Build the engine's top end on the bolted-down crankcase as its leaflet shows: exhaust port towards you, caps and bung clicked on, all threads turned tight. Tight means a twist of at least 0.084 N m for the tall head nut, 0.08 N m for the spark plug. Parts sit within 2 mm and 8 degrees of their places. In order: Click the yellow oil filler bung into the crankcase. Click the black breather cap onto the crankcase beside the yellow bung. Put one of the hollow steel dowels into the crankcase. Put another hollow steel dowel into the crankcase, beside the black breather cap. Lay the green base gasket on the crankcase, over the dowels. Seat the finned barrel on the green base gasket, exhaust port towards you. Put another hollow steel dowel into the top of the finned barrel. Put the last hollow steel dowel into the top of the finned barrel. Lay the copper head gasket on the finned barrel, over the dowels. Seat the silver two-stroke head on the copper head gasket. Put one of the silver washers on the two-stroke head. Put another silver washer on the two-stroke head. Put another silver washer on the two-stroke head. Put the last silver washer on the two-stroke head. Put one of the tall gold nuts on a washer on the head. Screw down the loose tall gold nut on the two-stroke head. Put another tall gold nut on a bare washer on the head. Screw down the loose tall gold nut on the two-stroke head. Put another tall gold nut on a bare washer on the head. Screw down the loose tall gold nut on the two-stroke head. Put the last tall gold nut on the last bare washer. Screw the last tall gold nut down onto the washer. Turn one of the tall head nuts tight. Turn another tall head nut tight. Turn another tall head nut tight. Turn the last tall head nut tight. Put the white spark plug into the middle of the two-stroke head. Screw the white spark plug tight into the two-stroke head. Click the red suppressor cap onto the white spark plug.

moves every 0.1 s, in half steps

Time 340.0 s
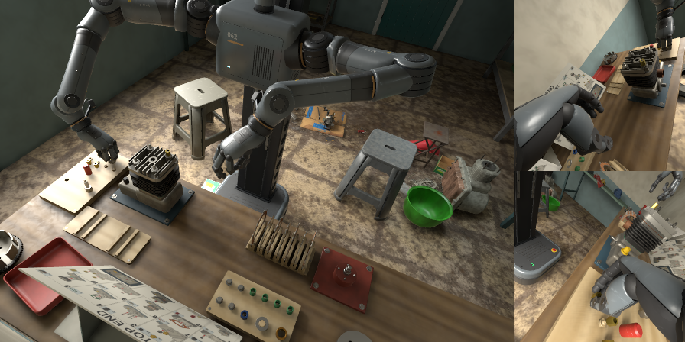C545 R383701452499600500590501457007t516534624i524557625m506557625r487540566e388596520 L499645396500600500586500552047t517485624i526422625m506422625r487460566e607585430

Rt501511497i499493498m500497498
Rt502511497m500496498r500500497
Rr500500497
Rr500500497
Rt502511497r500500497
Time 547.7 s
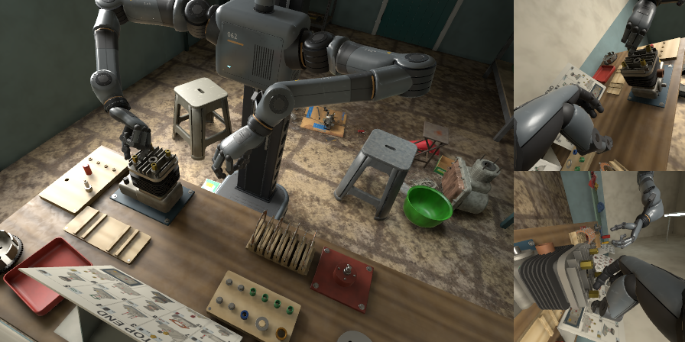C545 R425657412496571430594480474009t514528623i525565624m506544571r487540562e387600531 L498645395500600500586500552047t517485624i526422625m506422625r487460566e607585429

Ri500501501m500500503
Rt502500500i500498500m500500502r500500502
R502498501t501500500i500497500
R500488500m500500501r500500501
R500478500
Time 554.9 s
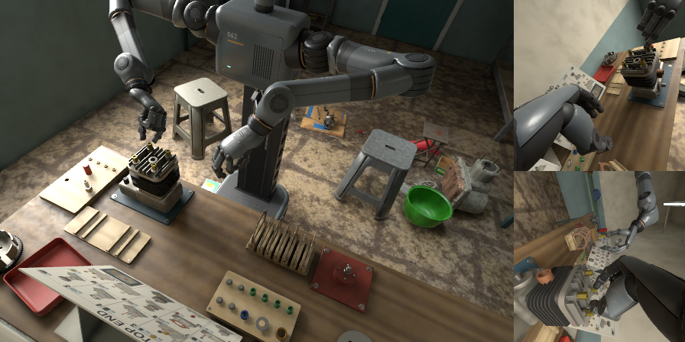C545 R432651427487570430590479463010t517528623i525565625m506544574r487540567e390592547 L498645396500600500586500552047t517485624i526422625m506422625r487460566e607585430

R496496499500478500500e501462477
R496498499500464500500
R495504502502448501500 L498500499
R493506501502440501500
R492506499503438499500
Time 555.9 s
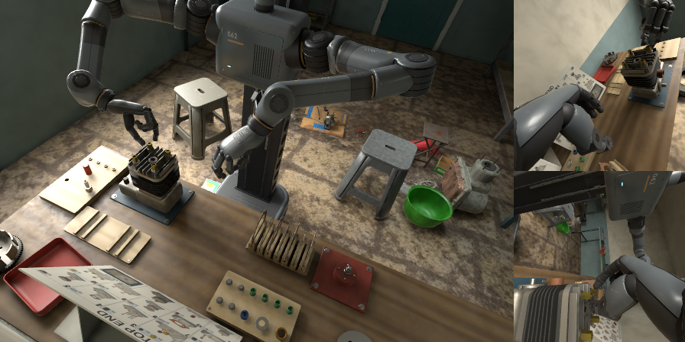C545 R432654427542570443589479540010t517528623i525565625m506544574r487540567e388591523 L498645395500600500586500552047t517485624i526422625m506422625r487460566e607585429

R501526498
R500518500500498500500
hold
R500500500
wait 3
R498500499500502500500t500503500i500496500
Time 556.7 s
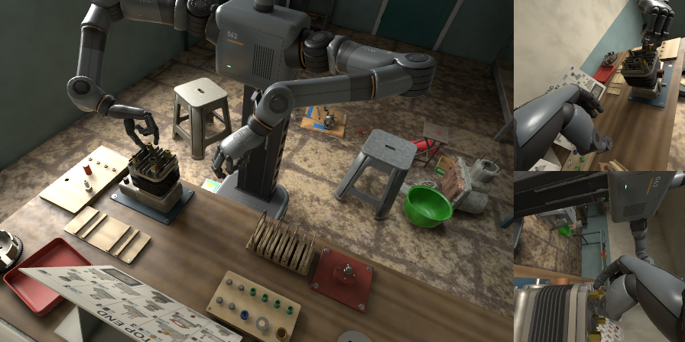C545 R432657427543571444589479541010t517528623i525565625m506544574r487540567e388593520 L498645395500600500586500552047t517485624i526422625m506422625r487460566e607585429

Rt500504500i500495500
R498500499500502500500t500504500i500495500
Rt500504500i500495500
Rt500504500i500499500
R500500500500504500500t500504500
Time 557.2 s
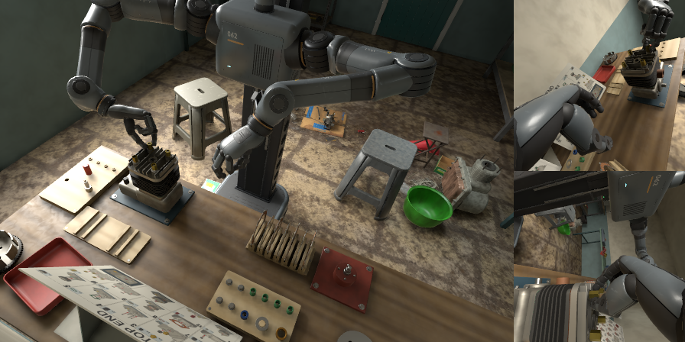C545 R431657427542571443589479540003t517533624i525560625m506544574r487540567e388593521 L498645395500600500586500552047t517485624i526422625m506422625r487460566e607585429

R502500501500520500500t500505498i499492497
R506500502500536500500t502518493i498477490m500500498r500500498
R505498504500544500500t504529486i497466482m500500497r500500497
R504498501498546499500t504523491i498474488
R503496499498546499500t505517494i499482493m500500497r500500497
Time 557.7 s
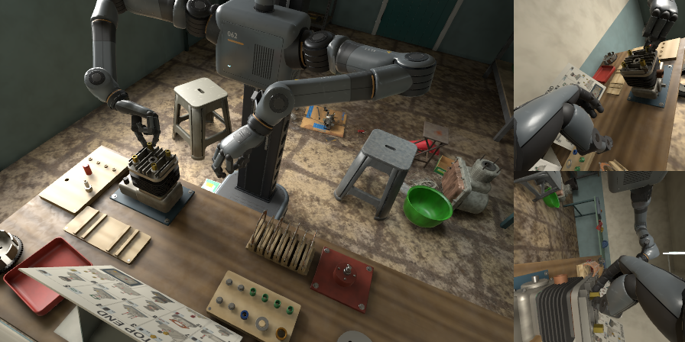C545 R432657428520571432597478506000t515535623i524556624m506544572r487540564e388591532 L498645396500600500586500551047t517485624i526422625m506422625r487460566e607585429

R504496495497546501500t506521492i499480491m500500497r500500497 L501502498
R503496493497546501500t506525490i498477489m500500497r500500497
R503498493500542500500t506528487i498473485m500500497r500500497
R500498496500526500500t507531485i498470483m500500497r500500497
R497498497499510502500t508535482i497468480m500500497
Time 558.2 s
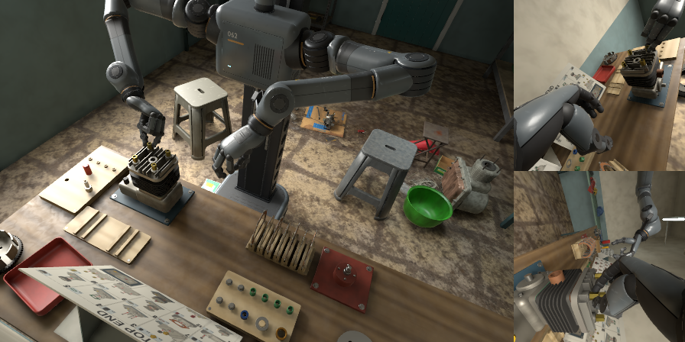C545 R432657428497571430594478474000t514535623i524556624m506544567r487540559e389591542 L499645396500600500586500552047t517485624i526422625m506422625r487460566e607585429

Rm500500497r500501498
Rt510534482m500500497r500501498 L498500499
Rt507526489i498475487m500500499r500501499
Rt502509497i499491496m500500501r500499500
Rt500499500i500501500m500500502r500499501
Rt500499500i500501500
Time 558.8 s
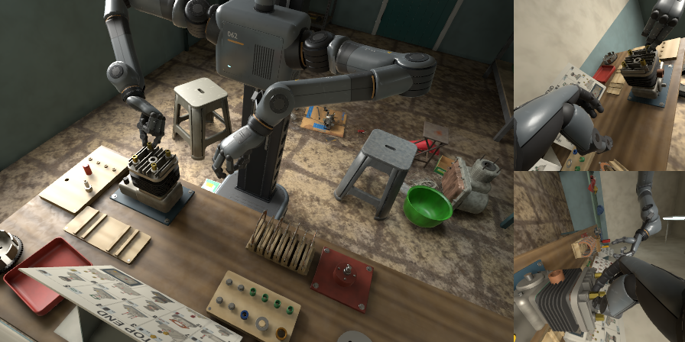C545 R432657427496571430594479473001t514534623i524558624m506544566r487540558e389591543 L499645396500600500586500552047t517485624i526422625m506422625r487460566e607585429

Rt500498500i500501500r500500501
Rt500498500i500501500
R498500499t500495500i500504500m500500501r500500502
Rt502495501i501505500m500500505r500500504
Ri501505500m500500506r500500506
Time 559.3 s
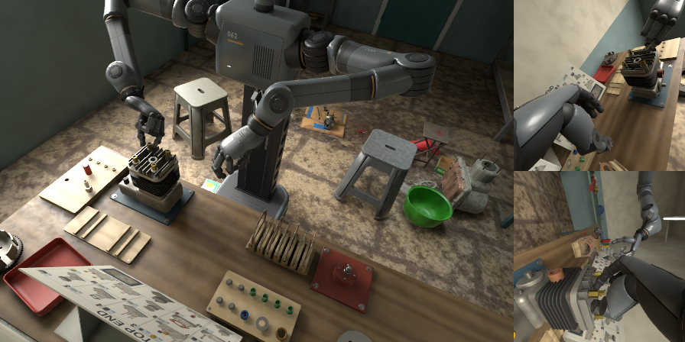C545 R432657427496571429594479474008t514529623i525563625m506544569r487540561e389590543 L498645395500600500586500552047t517485624i526422625m506422625r487460566e607585429

Rt502498501i500503500m500500506r500500505
Rt502500500i500501500m500500504r500500504
Rm500500503
R502498501t501500500
R500484500
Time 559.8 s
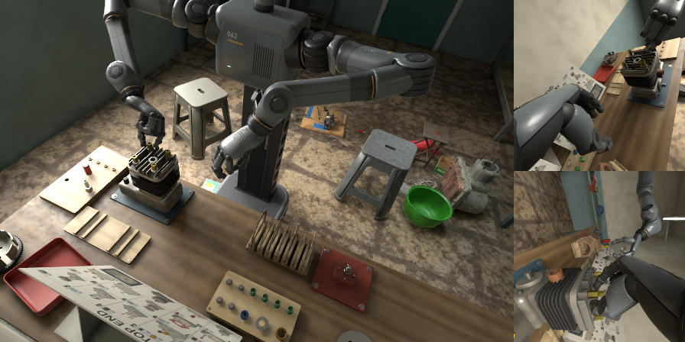C545 R432656427496571429594479474010t517528624i525565625m506544575r487540566e389590543 L498645395500600500586500552047t517485624i526422625m506422625r487460566e607585429

R500472500500498500500
R498472499498482499500
R496480499498464499500
R494490498500450500500e495494453
R493500497502440501500
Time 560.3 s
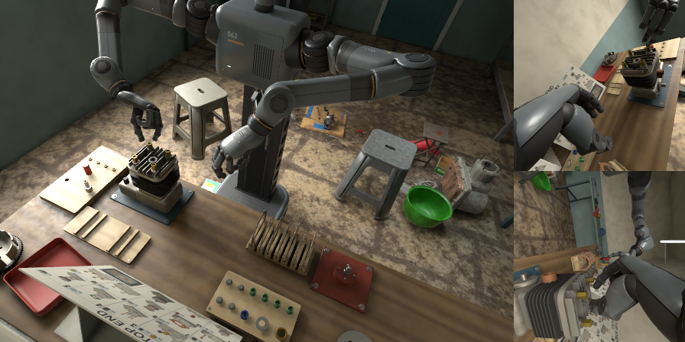C545 R432650427517570430598479502010t517528624i525565625m506544575r487540566e389587538 L498645396500600500586500552047t517485624i526422625m506422625r487460566e607585429

R493502497502438501500
R494506498502446501500
R497512497502458501500
R499520497500472500500
R500524500500486500500
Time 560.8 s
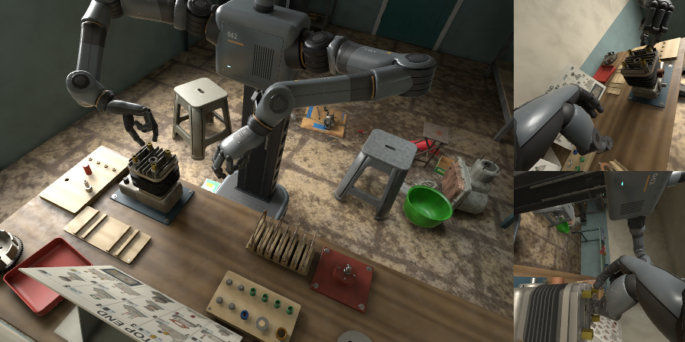C545 R431654427542570443589479540010t517528624i525565625m506544575r487540566e388591522 L498645395500600500586500552047t517485624i526422625m506422625r487460566e607585429

R500526500
R500516500
hold
hold
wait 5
Rt500505500i500496500
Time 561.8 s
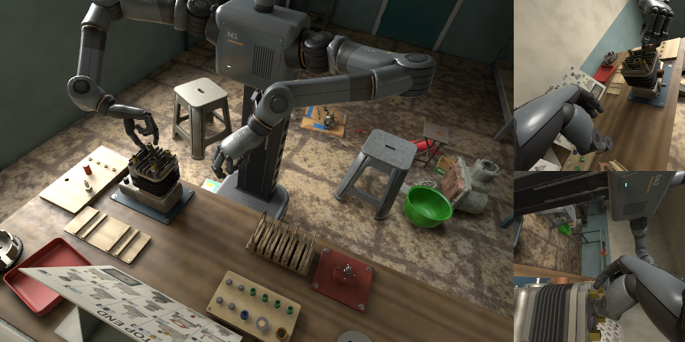C545 R431657427542571443589479540010t517528624i525565625m506544575r487540566e388593521 L498645395500600500586500552047t517485624i526422625m506422625r487460566e607585429

R501500498500498500500
Rt500505500i500496500
R500500500t500505500i499495500
Rt500505500
R501500503500504500500t500501500i500499500
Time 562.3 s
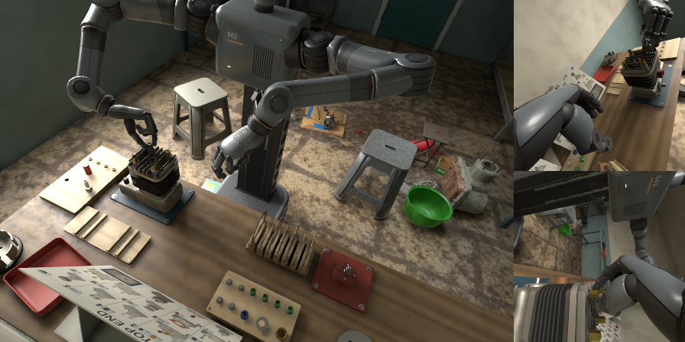C545 R432657427543571443589479541002t516534624i525560625m506544575r487540566e388593520 L498645395500600500586500552047t517485624i526422625m506422625r487460566e607585429

R502500501500520500500t502514495i499487494m500500499r500500499
R504500501500536500500t504527488i498474487m500500497r500500497
R505498504500544500500t506536481i497466479
R504498506500546500500t507534482i497467480m500500497r500500497
R502496505498546499500i497467481m500500497r500500497
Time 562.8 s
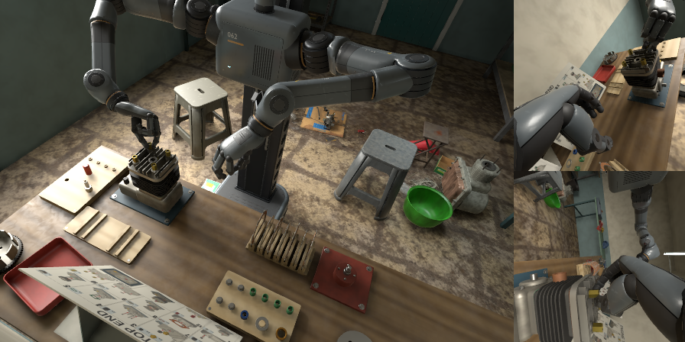C545 R432657425521571432597479507000t512540621i524555623m506544571r487540563e388591531 L499645395500600500586500552047t517485624i526422625m506422625r487460566e607585430

R503496510498546499500m500500497
R502496512498548499500t511528485m500500497r500500497
R493498512499546502500t507516492m500500497r500500497
R487500510501528503500m500500497 L494498504
Rm500500497r500501498
